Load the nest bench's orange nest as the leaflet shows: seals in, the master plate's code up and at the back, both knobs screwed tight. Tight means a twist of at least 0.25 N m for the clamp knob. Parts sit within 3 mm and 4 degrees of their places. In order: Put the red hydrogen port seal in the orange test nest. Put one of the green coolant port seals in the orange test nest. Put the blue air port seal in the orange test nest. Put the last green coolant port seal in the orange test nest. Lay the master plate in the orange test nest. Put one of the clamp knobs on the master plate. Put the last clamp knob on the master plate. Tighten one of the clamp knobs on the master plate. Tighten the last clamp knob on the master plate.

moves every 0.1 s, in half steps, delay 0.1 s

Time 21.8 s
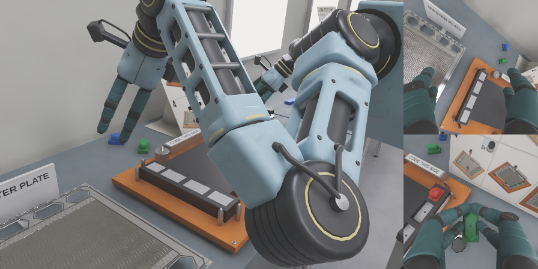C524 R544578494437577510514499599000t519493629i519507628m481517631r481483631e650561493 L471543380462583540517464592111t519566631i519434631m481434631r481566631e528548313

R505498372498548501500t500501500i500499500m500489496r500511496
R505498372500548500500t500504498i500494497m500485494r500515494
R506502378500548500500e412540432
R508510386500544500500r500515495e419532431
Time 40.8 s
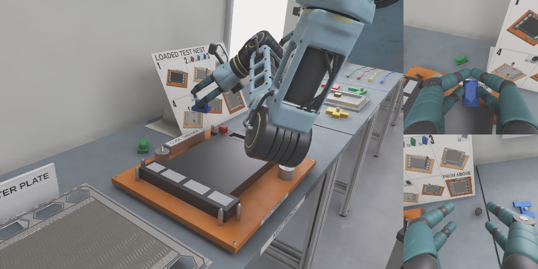C524 R578542531456576547573500568050t519467631i519533631m481533631r481467631e674523491 L505564459431566531540499592000t519508629i519493628m481483631r481517631e537553369

L632532466500516500500t500497499i500504498m500512495r500488495e550502454
L632532466500516500500t500495498i500507497m500514495r500486495e543500458
L632534466499516498500e541498462
L632534466499518498500i500503499e538496465
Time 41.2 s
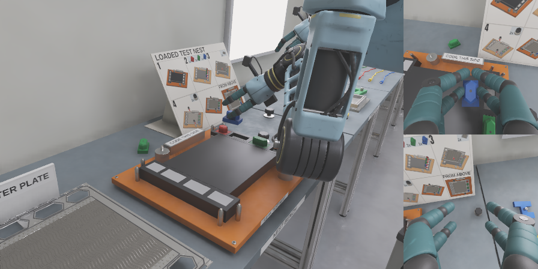C524 R578542531456576547573500568050t519467631i519533631m481533631r481467631e673523491 L527569454434565537548499587000t519508628i519493627m481483631r481517631e547553361

L630534467499518498500t500501501i500499501m500509497r500491497e538494470
L622536469500516500500t500504502i500494503m500505499r500495499e534494475
L605540472500514500500
L575546479500510500500t500499500i500500499m500510497r500490497
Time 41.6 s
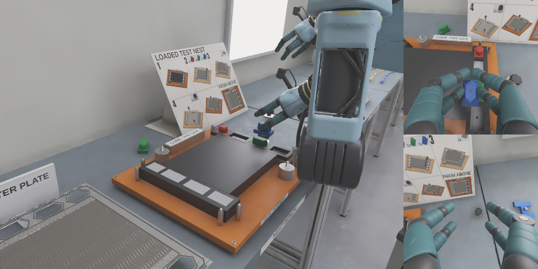C524 R578542531456576547573500568050t519467631i519533631m481533631r481467631e673523491 L548575449438565543557500582000t519508629i519492628m481482631r481517631e553553356

L543548488t500496498i500507497m500514495r500486495
L518534492i500507497
R498498496 L504518495
hold
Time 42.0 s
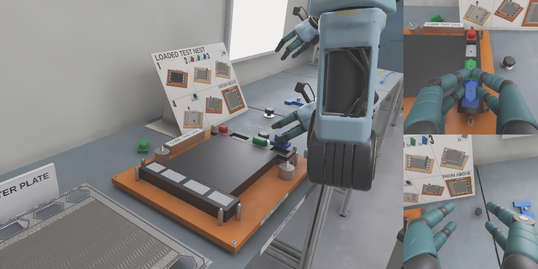C524 R578542531456576547573500568050t519467631i519533631m481533631r481467631e673523491 L558583446439565546560500580000t519507628i519493627m481483631r481517631e556552354

Lt500504501i500494502m500505498r500495498
hold
Lt500502501i500497501m500507497r500493497
L501502497t500497500i500504499m500512496r500488496
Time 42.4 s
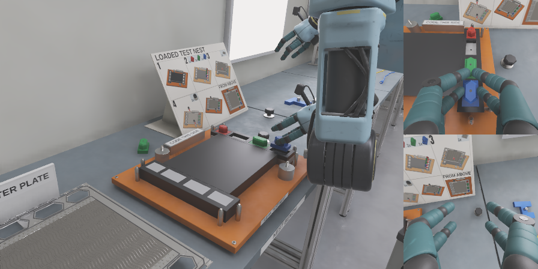C524 R578542531456576547573500568050t519467631i519533631m481533631r481467631e673523491 L558583446440565546560500580003t519510629i519490629m481482631r481518631e556552354

L501506497499502498500t500495498i500507497m500514495r500486495
L501510497
L498514496t500498499
L498514496502502499500t500500501i500501500m500511496r500489496
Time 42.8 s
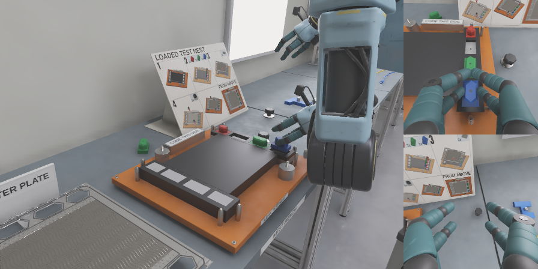C524 R578542531456576547573500568050t519467631i519533631m481533631r481467631e673523491 L558584446440566546561500579000t519507628i519494627m481483631r481517631e556552353

L498514496t500504502i500494503m500505499r500495499
L500514496
L501514497t500501500i500498500m500508497r500492497
L501514497t500496498i500505497m500513495r500487495e513498495
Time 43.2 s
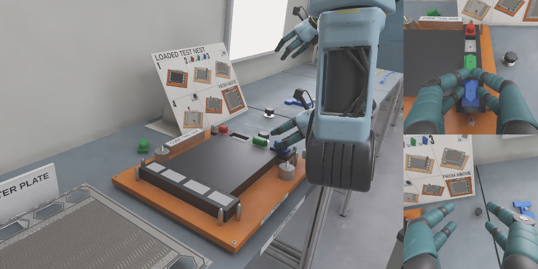C524 R578542531456576547573500568050t519467631i519533631m481533631r481467631e673523491 L558587446441566547561499579003t519510630i519490629m481482631r481518631e555552353

L501512497i500507497m500514495r500486495e518498492
L501510497e518498492
L501504497500500500500i500503499
Lt500502501i500496502m500507498r500493498
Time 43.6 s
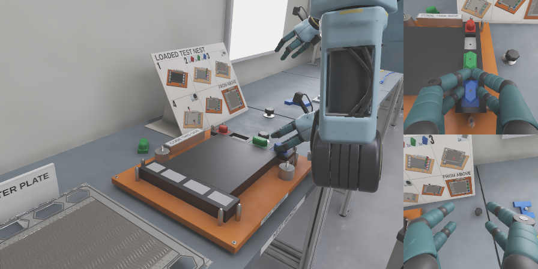C524 R578542531456576547573500568050t519467631i519533631m481533631r481467631e673523491 L558589446441566547561499579000t519507628i519494627m481483631r481517631e557552352

Lt500504502i500494503m500505499r500495499
Li500495502
Lt500499499i500502499m500511496r500490496
Li500504498r500489496
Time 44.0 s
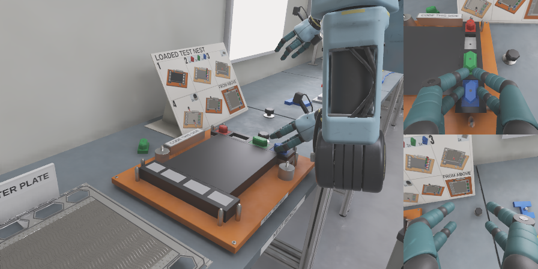C524 R578542531456576547573500568050t519467631i519533631m481533631r481467631e673523491 L558589446441566547561499579005t519511630i519489630m481482631r481517631e558552352

Lt500504500i500498500m500505498r500496498
L498492496t500515502i500486502m500494500r500506500
L498466496500504500500t500519502i500480502m500489500r500511500
L487446501499508498500t500515501i500483502m500488500r500512500
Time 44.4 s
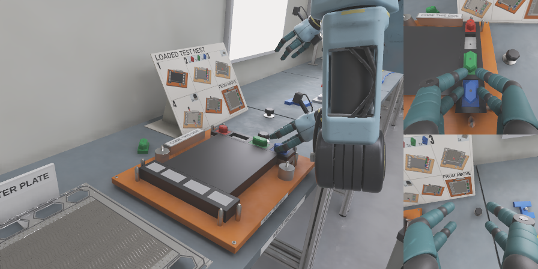C524 R578542531456576547573500568050t519467631i519533631m481533631r481467631e673523491 L558589446441566547561499579017t519518630i519484630m481480631r481520631e558552352

L453444505497518499500m500492500r500508500
L412460514495526498500m500497500
L379478521495530498500r500501500e400492484
L366490526495532498500e385484486
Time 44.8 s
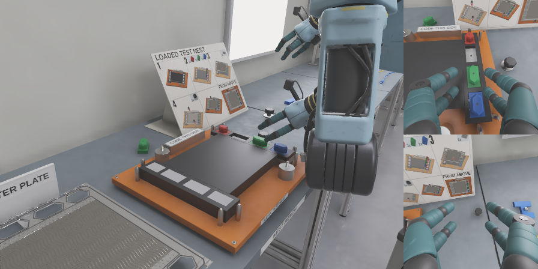C524 R578542531456576547573500568050t519467631i519533631m481533631r481467631e673523491 L552581447446567550568500574041t519529631i519472631m481471631r481529631e553551349

L360494527496532497500e378476489
L360494527496532497500e379466491
L359494525496532497500e380456493
L360494527496532497500e384448497
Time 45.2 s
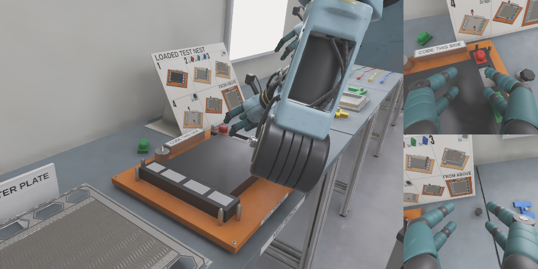C524 R578542531456576547573500569050t519467631i519533631m481533631r481467631e673523491 L527580453458570558582501558042t519529631i519471631m481471631r481529631e533548347

L360496527496532497500e389442502
L360498527494532497500e395436508
L357496526494532497500e402434513
L357496526494532497500e413434520
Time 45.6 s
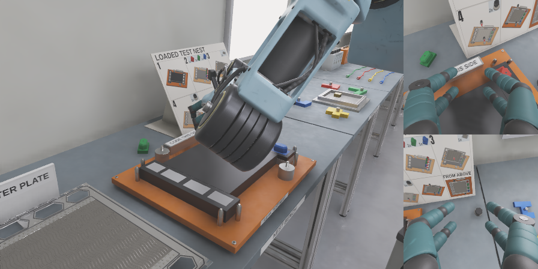C524 R578542531456576547573500568050t519467631i519533631m481533631r481467631e673523491 L504580458470573562591502541042t519529631i519471631m481471631r481529631e515539347

L357496526495530496500e424438528
L357498526496530497500e434444538
L357500526496530497500
L365510524496530497500
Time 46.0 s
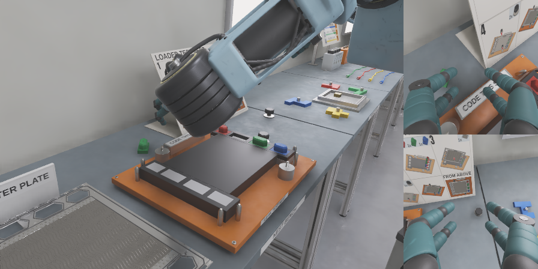C524 R578542531456576547573500568050t519467631i519533631m481533631r481467631e674523491 L481580463483575564597501524042t519529631i519471631m481471631r481529631e501529352

L385534520496526497500
L415556515497520499500
L450568509
L479562503498506501500
